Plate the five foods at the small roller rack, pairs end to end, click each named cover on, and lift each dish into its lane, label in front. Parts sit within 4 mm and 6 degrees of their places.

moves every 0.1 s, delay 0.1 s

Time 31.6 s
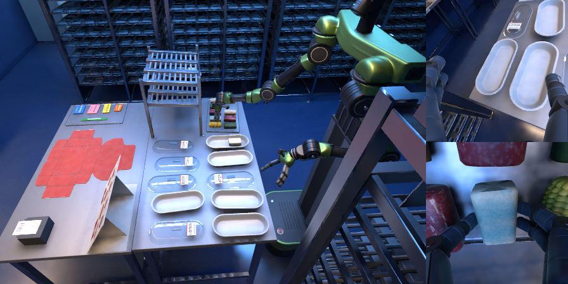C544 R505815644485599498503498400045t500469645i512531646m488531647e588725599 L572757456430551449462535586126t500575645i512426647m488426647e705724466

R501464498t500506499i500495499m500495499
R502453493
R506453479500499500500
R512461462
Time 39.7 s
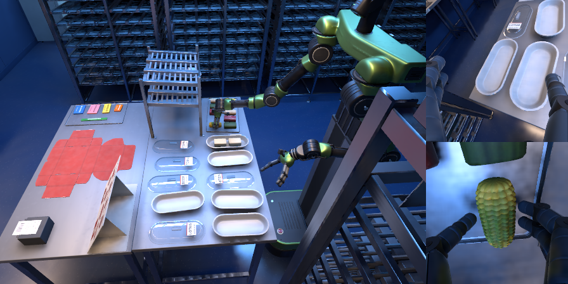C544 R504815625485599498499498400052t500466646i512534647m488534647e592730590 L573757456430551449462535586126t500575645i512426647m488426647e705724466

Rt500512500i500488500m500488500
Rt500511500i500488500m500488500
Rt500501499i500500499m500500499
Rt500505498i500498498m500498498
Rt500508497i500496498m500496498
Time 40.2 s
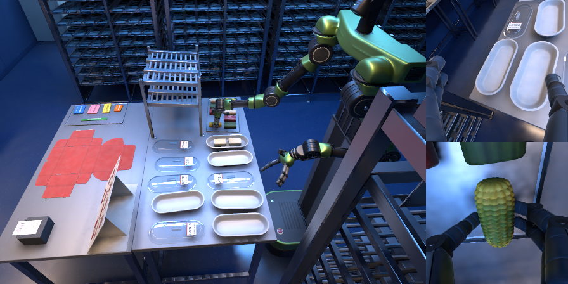C544 R504815625485599498499498400042t500470646i512529647m488529647e592730590 L573757456430551449462534586126t500575645i512426647m488426647e705724466

hold
Rt500509498i500492499m500492499
Rt500508498
hold
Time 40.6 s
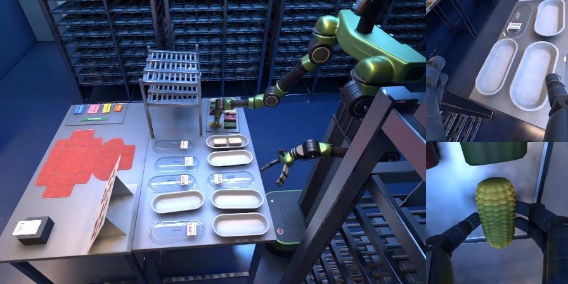C544 R504815625485599498499498400040t500472645i512529647m488529647e592730590 L573757456430551449462535586126t500575645i512426647m488426647e705724466

Ri500492498
hold
R501494499
R501485499
R502471498
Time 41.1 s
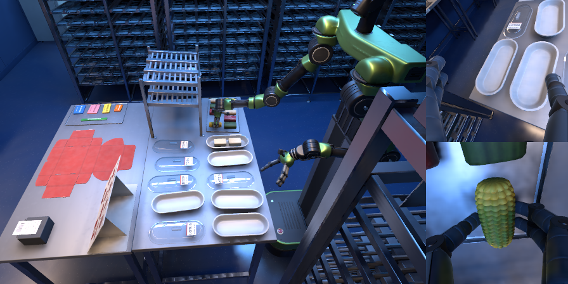C544 R504814625485599498499498400040t500472645i512529647m488529647e592730590 L572757456430551449462535586126t500575645i512426647m488426647e705724466

R503456496
R509452485
R517457469500499500500
R526472454500498500500
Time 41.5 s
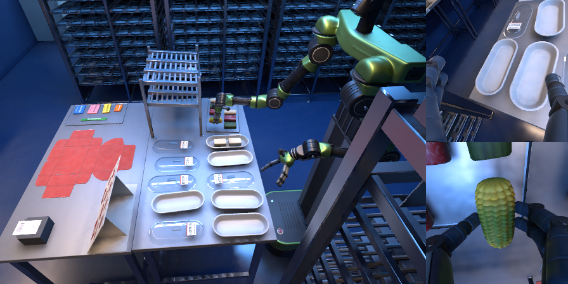C544 R506800621484599498499498400040t500472645i512529647m488529647e599734587 L573757456430551449462535586126t500575645i512426647m488426647e705724466

R531485444500498500500
R533494440500497500500
R534499438
R534501438500497499500
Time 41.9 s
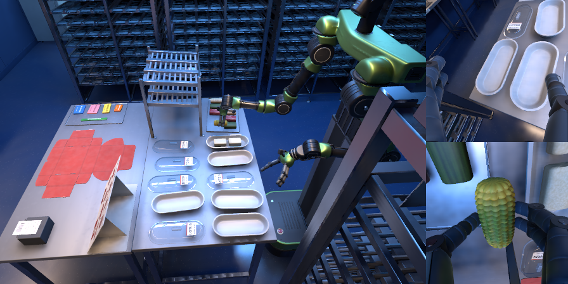C544 R516797603484599498502499400040t500472645i512529647m488529647e611739580 L573757456430551449462535586126t500575645i512426647m488426647e704724466

R535502438
R535502438500497499500
R535502438499497500500
R535501438
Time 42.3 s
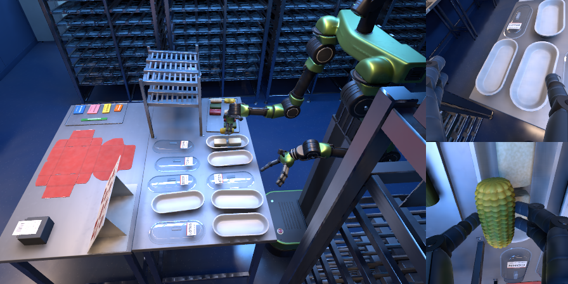C544 R527797582485599498505499400040t500472645i512529647m488529647e622742576 L573757456430551449462535586126t500575645i512426647m488426647e704724466

R535501438499498500500
R534501438499498500500
R534501438499497500500
R534502440
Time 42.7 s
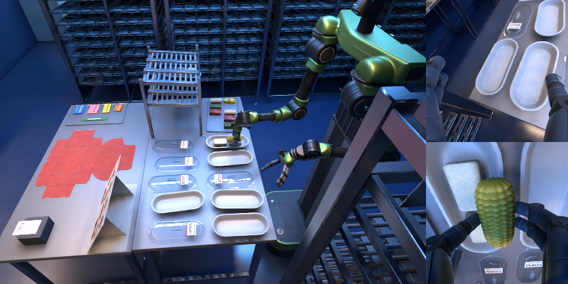C544 R538798562484599498507499400040t500472645i512529647m488529647e629743575 L573757456430551449462534586126t500575645i512426647m488426647e704724466

R532501442499497499500
R528501449
R522501460
R515501473500499500500
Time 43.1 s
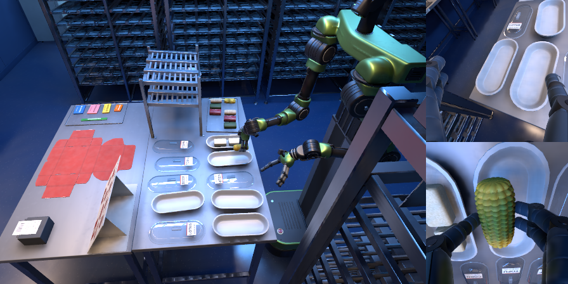C544 R547798545485599497510499400040t500472645i512529647m488529647e631743573 L573757456430551449462534586126t500575645i512426647m488426647e704724466

hold
R504500494
hold
hold
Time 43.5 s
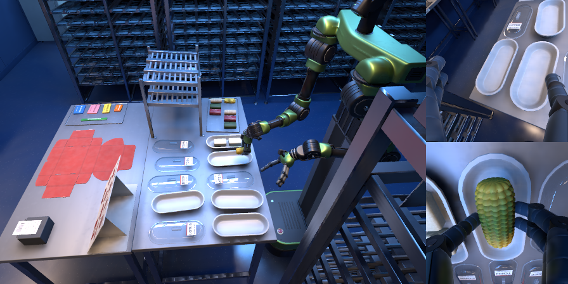C544 R549799541485599497510499401040t500472645i512529647m488529647e631743573 L573757456430551449462534586126t500575645i512426647m488426647e704724466

hold
R495502500499500499500
R489505500
R482512499499499499500
R478519499
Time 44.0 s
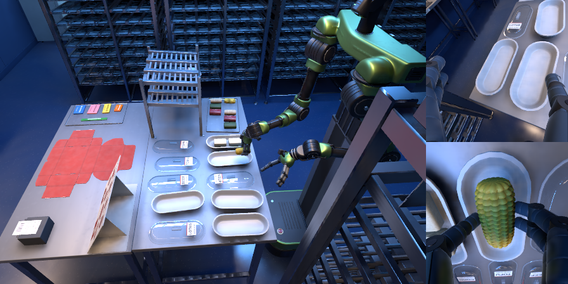C544 R547800541485599497510498401040t500472645i512529647m488529647e629743571 L573757456430551449462534586126t500575645i512426647m488426647e704724466

R483527499499499500500
R490531499
R497529500
R500522500
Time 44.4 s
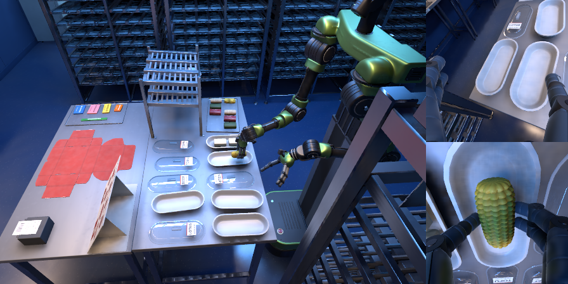C544 R542809541486599496511497401040t500472645i512529647m488529647e625742569 L572757456430551449462534586126t500575645i512426647m488426647e704724466

R501513500
hold
hold
hold
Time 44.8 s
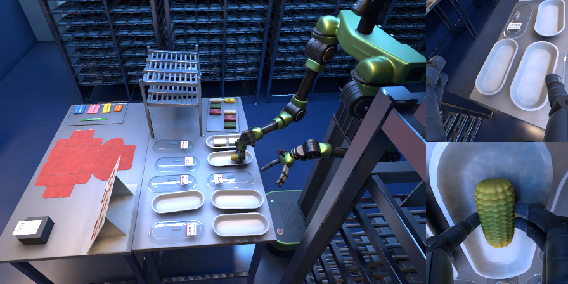C544 R541813540486599496511497401040t500472645i512529647m488529647e624742569 L573757456430551449462534586126t500575645i512426647m488426647e704724466

hold
R501499501
hold
R501499502
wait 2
R500499501
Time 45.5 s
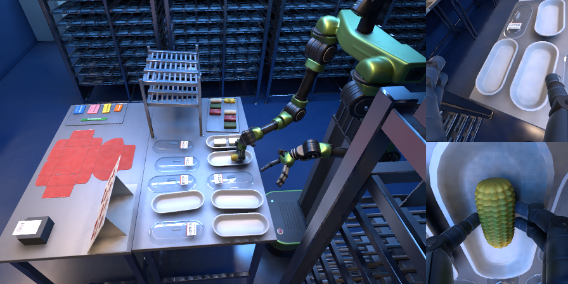C544 R541813541486599495511497401040t500472645i512529647m488529647e624742569 L573757456430551449462534586126t500575645i512426647m488426647e704724466

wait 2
R501501500
R501502500
R501503500
R500502501t500506499i500495499m500494499
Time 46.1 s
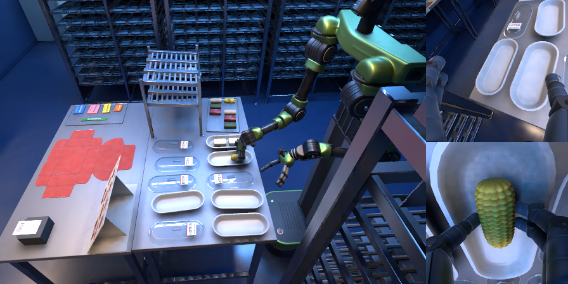C544 R541814541486599495511497401040t500472645i512529647m488529647e624742569 L573757456430551449462534586126t500575645i512426647m488426647e704724466

Rt500502500i500498500m500498500
Rt500499500i500501500m500501500
R501500500t500498500i500502500m500502500
Rt500497500i500503500m500504500
Rt500497500i500503500
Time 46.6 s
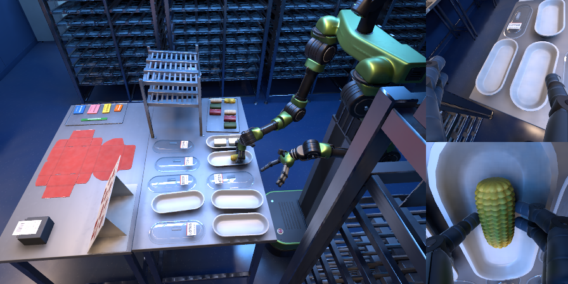C544 R541814541486599495511497401045t500469645i512531647m488531647e624742569 L573757456430551449462534586126t500575645i512426647m488426647e704724466

hold
Rt500498500
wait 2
R501490501501501500500
R501480502t500497500i500502500m500502500
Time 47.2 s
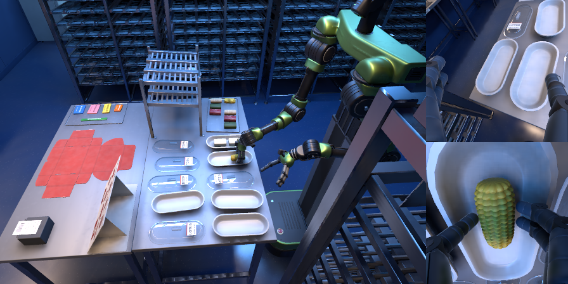C544 R541814541486599496511497401049t500467645i512533647m488533647e624742569 L573757456430551449462534586126t500575645i512426647m488426647e704724466

R501466508
R501457517i500502500
R501463534500501500500
R502475551500502500500
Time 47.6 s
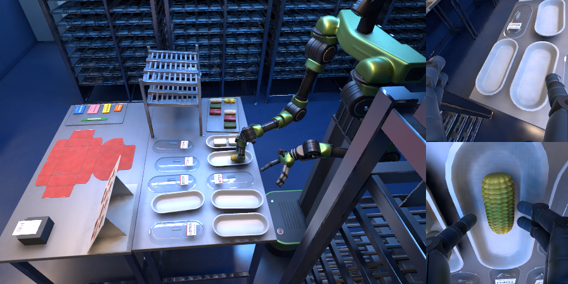C544 R541804544486599496510498401053t500464645i512534647m488535647e627743571 L573757456430551449462534586126t500575645i512426647m488426647e704724466

R502489564501503500500
R502495569
R502499570501503501500
R502500570
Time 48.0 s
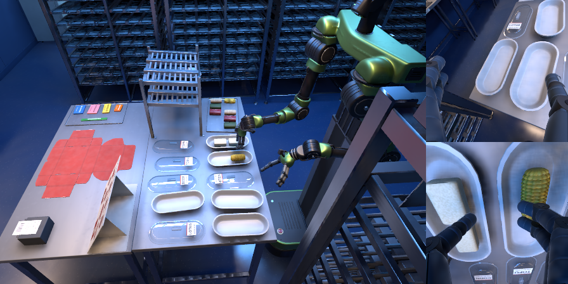C544 R542799564486599497508498400054t500464645i512535647m488535647e633743576 L573757456430551449462534586126t500575645i512426647m488426647e704724466

R501500570500503501500
R501500570
R502500571501503500500
R502500571
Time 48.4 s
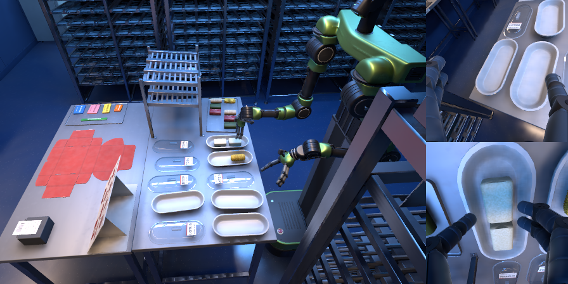C544 R542799586485599496505497400054t500464645i512535647m488535647e637744578 L573757456430551449462534586126t500575645i512426647m488426647e704724466

R501500571501503500500
R501500571
R501500571501503500500
R501500571
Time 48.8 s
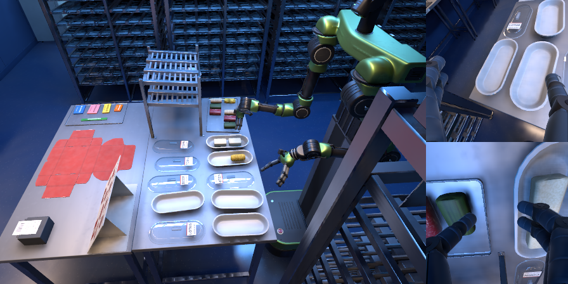C544 R542800610486599497502497400054t500464645i512535647m488535647e635744579 L573757456430551449462534586126t500575645i512426647m488426647e704724466

R501500570501503501500
R501500571
R501500571501503501500
R501500571
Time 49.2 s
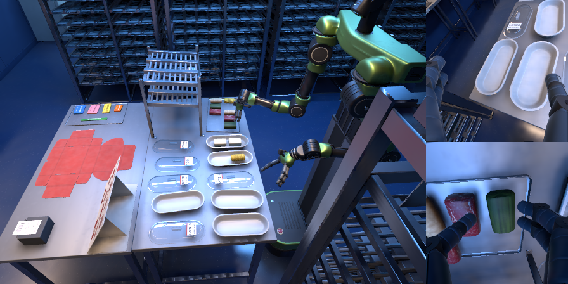C544 R543800632485599497500497400054t500464645i512535647m488535647e629743583 L573757456430551449463534586126t500575645i512426647m488426647e704724466

R501500570501503500500
R501500570
R502499570501503500500
R502499570501503500500
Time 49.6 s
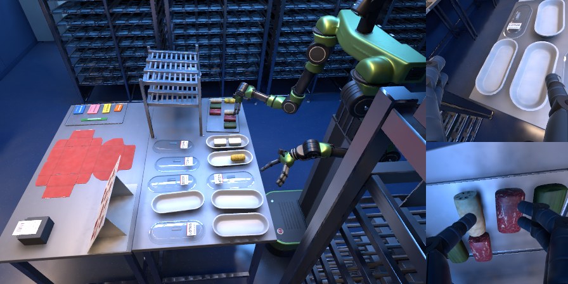C544 R543800655485599497497497400054t500464645i512535647m488535647e621741592 L573757456430551449463534586126t500575645i512426647m488426647e704724466

R502499568
R502499563501502500500
R502499551501502500500
R501498538
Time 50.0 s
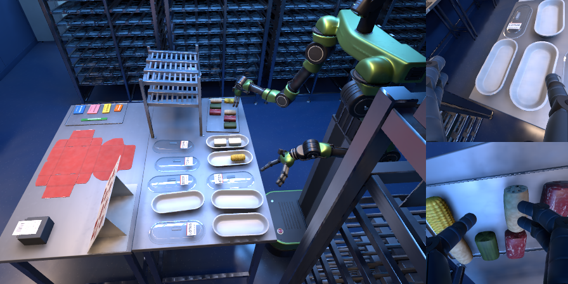C544 R543800677485599498494497400054t500464645i512535647m488535647e613736604 L573757457430551449463535586126t500575645i512426647m488426647e704724466

R501498522
hold
hold
hold
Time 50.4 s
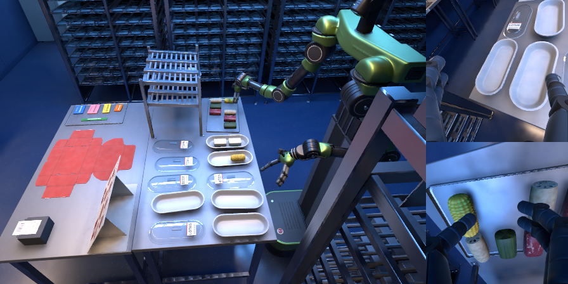C544 R543800685485599499493498400054t500464645i512535647m488535647e611734607 L573757457430551449462535586126t500575645i512426647m488426647e704724466

R501499499
hold
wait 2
R501499498
R501499497
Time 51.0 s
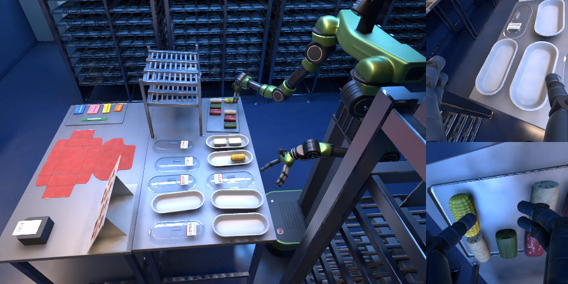C544 R543800685485599499493498400054t500464645i512535647m488535647e611735607 L573757457430551449462535586126t500575645i512426647m488426647e704724466

hold
hold
hold
hold
B500496500
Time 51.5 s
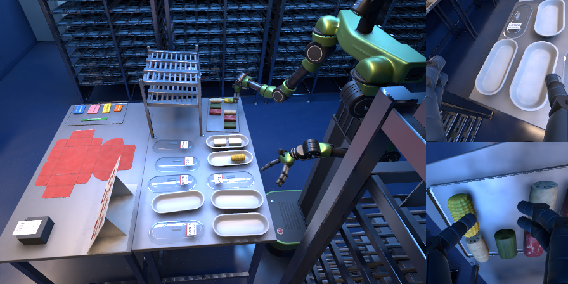C544 R543800685485599499493498400054t500464645i512535647m488535647e611735607 L573757457430551449462535586126t500575645i512426647m488426647e704724466

B501485501
B502471502
B503462503
B503462502
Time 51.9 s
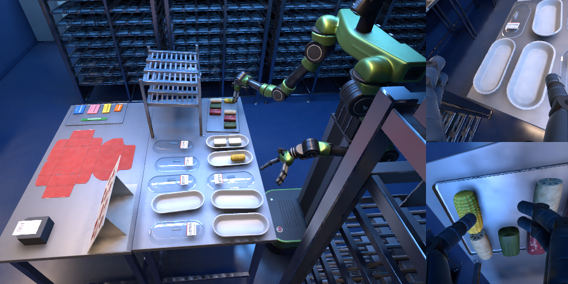C544 R542799691485599500494499400054t500464645i512535647m488535647e609735617 L572758462430551449462534586126t500575645i512426647m488426647e703724476

B503471502
B501486501
hold
hold
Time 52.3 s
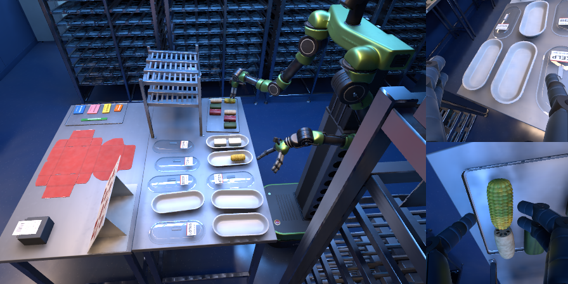C544 R539802704485599498494497400054t500464645i512535647m488535647e608735624 L570757477431550448462536585126t500575645i512426647m488426647e702724486

hold
hold
hold
hold
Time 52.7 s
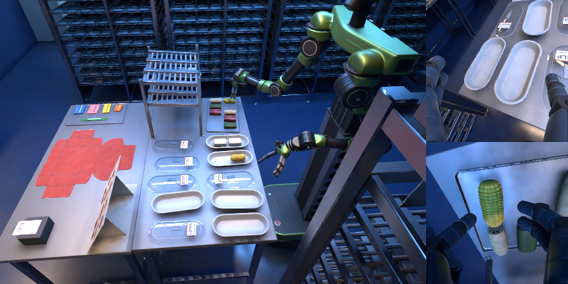C544 R540799700485599499494498400054t500464645i512535647m488535647e608735624 L571758472431551449462534586126t500575645i512426647m488426647e702724484

R500501502
hold
hold
hold
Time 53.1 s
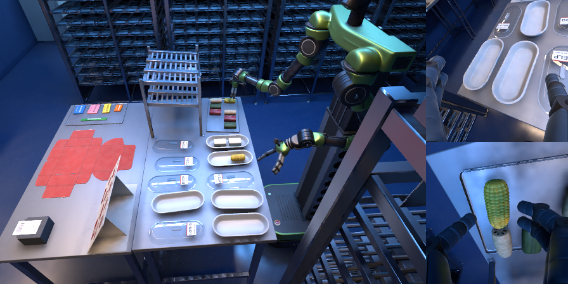C544 R540800702485599499494498400054t500464645i512535647m488535647e608735624 L571757474431550449462535586126t500575645i512426647m488426647e702724484

hold
hold
hold
R495506501
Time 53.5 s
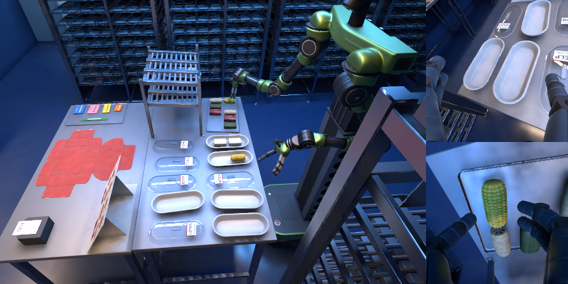C544 R540800701485599499494498400054t500464645i512535647m488535647e608735624 L571757474431551449462535586126t500575645i512426647m488426647e702724484

R491514501
R488526501
R488534501
R492535501
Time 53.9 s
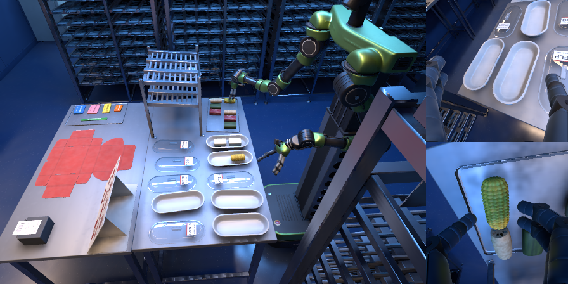C544 R537806702485599499494498400054t500464645i512535647m488535647e604732627 L571757474431551449462535586126t500575645i512426647m488426647e702724484

R496528500
R499518499
hold
hold
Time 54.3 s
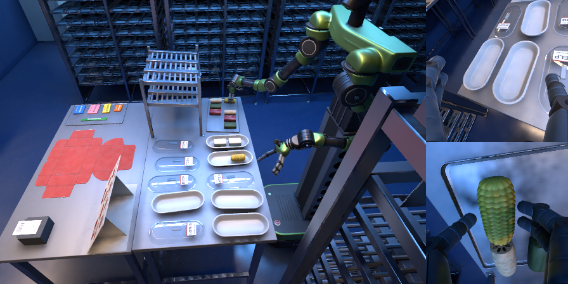C544 R535815702485599499494498400054t500464645i512535647m488535647e601730630 L571757474431551449462535586126t500575645i512426647m488426647e702724484

R501499499t500504500i500496500m500495500
Rt500512500i500488500m500488500
Rt500512500i500488500m500487500
Rt500508500i500493500m500493500
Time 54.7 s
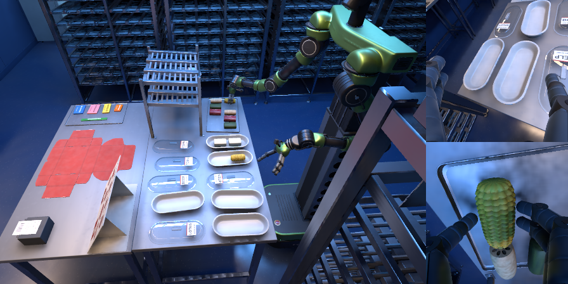C544 R535815702485599499494498400042t500470646i512529647m488529647e601730630 L571757474431551449462535586126t500575645i512426647m488426647e702724484

Rt500501499i500500499m500499499
Rt500504498i500497498m500496498
Rt500507497i500495497m500494497
Ri500495498
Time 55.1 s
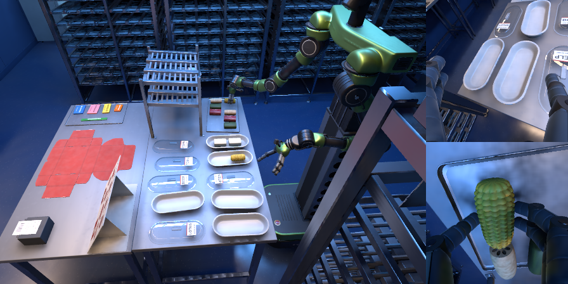C544 R535815702485599499494498400041t500470645i512528646m488528646e601730630 L571757474431551449462535586126t500575645i512426647m488426647e702724484

Rt500509498i500493499m500492498
hold
hold
hold
hold
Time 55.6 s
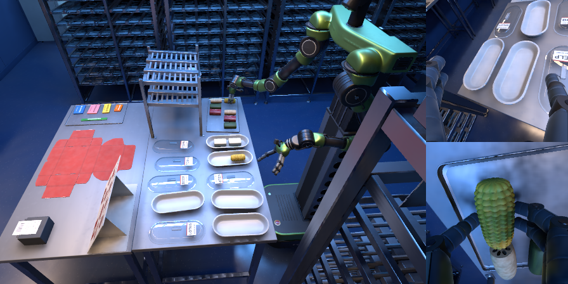C544 R535815702485599499494498400040t500471645i512528646m488528646e601730630 L571757474431551449462535586126t500575645i512426647m488426647e702724484

R501498499
hold
R501498499
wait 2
R501489499
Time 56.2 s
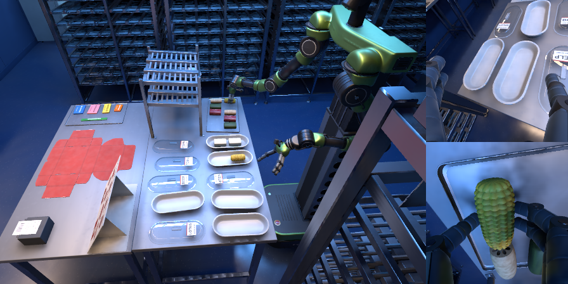C544 R535815702485599499494498400040t500471645i512528647m488528646e601730630 L571757474431551449462535586126t500575645i512426647m488426647e702724484

R501478499
R501462496
R501451490
R500452474
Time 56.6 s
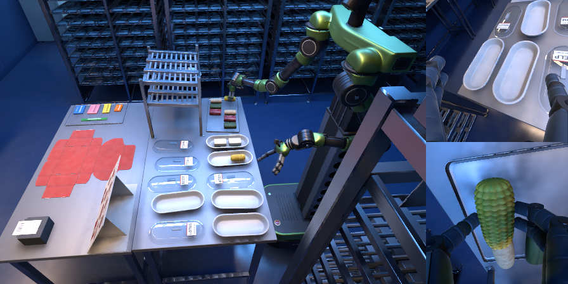C544 R535806702485599499494498400040t500471645i512528647m488528646e604732627 L571757474431551449462535586126t500575645i512426647m488426647e702724484

R500462457500499500500
R499477442
R498488434499498500500
R498496430499498500500
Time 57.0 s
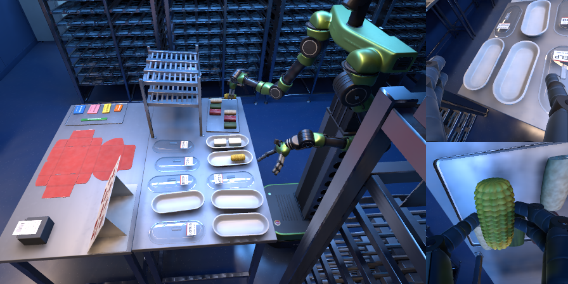C544 R534796683485599499496498400040t500471645i512528647m488528646e610738616 L571757474431551449462535586126t500575645i512426647m488426647e702724484

R498499429499498500500
R498500429500498500500
R498500429500498500500
R499500429499498500500
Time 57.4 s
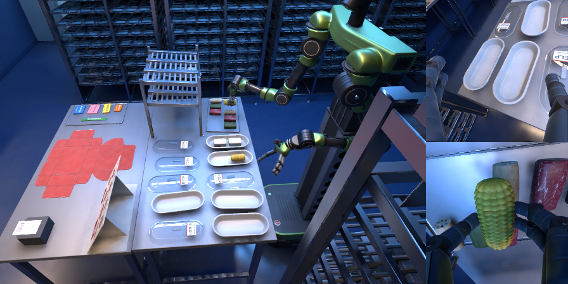C544 R533796660485599499498499400040t500471645i512528647m488528646e617741606 L571757474431551449462535586126t500575645i512426647m488426647e702724484

R498499429499497500500
R498500430
R498500430499497500500
R498500430
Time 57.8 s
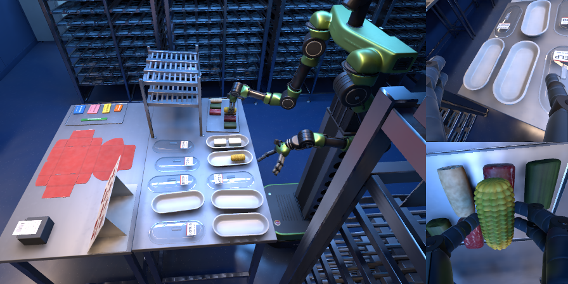C544 R532796640485599498500498400040t500471645i512528647m488528646e623743600 L571757474431551449462535586126t500575645i512426647m488426647e702724484

R498500429499498500500
R498500429499498500500
R498500430499498500500
R498500430499497500500
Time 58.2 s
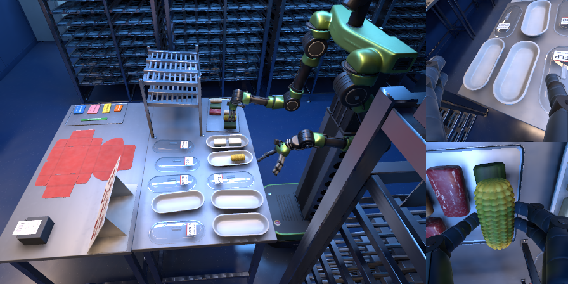C544 R531797617485599498502498400040t500471645i512528647m488528646e626743597 L571757473431551449462535586126t500575645i512426647m488426647e702724484

R498500430
R498500430499498500500
R498500429499498500500
R498500429499498500500
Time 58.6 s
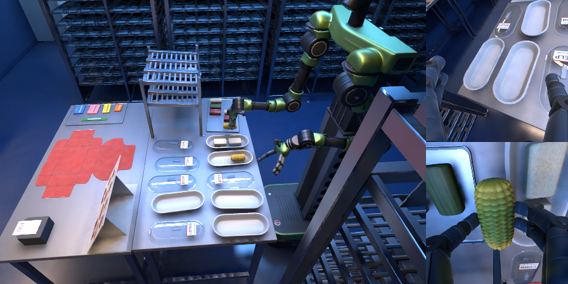C544 R530797591485599498505498400040t500471645i512528647m488528646e624743594 L571757473431551449462535586126t500575645i512426647m488426647e702724484

R497500429499497500500
R497500430
R498500430
R498499430499498500500
